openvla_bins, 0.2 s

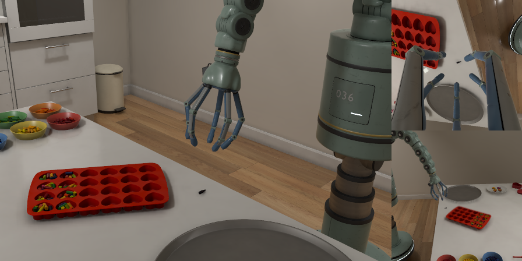R 29 27 1093, -22 96 20, 85 28 -44, 78, tips 0 -53 192, 39 -13 192, 24 33 192, -24 33 192, -39 -13 192. Camera 571, 2 -92 -38

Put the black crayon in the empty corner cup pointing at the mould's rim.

127 154 134 123 118 131 79 128 135 128 122 130 128 124 123 128 132 123 128 134 130 128
